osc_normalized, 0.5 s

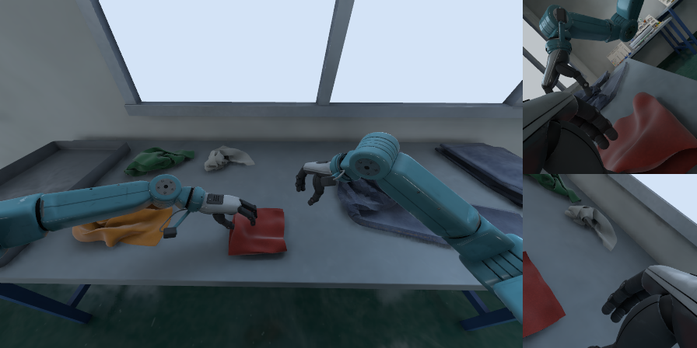R 551 -130 93, -6 16 -99, 94 34 0, 42, tips 15 18 124, 21 75 125, 4 75 125. L 491 53 33, 4 -42 -91, -8 90 -42, 41, tips 15 -19 124, 21 -75 125, 4 -74 125. Base. Head 0 40. Camera 198 0 467, 77 0 -64, 0 -100 0

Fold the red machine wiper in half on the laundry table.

[0.000, 0.000, 0.000, 0.000, 0.000, 0.000, 0.13, 0.000, 0.000, 0.000, 0.000, 0.000, 0.000, 0.000, 0.000, 0.000, 0.142, 0.012, 0.046, 0.000, 0.000, 0.000, 0.31, 0.001, -0.024, -0.002, 0.000, 0.015, 0.003, 0.000, 0.012, -0.002, 0.000, 0.000, 0.000, 0.000, 0.000]
